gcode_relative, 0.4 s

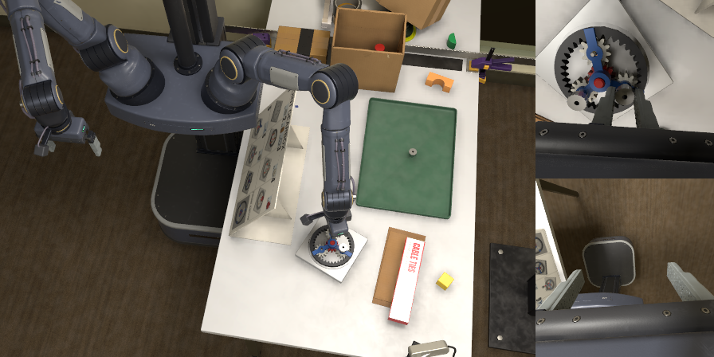R 409 -176 439, 0 0 -100, 0 -100 0, 110. L 403 492 66, -1 1 -100, -94 -35 0, 24. Base. Camera 1100 454 1792, -44 -9 -90, -13 99 -4

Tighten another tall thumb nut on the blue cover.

T1 G91 G1 X0.1 Y0.0 Z0.0
T2 G91 G1 X-0.2 Y0.7 Z0.1 A0.0 B0.0 C5.8 S0.0
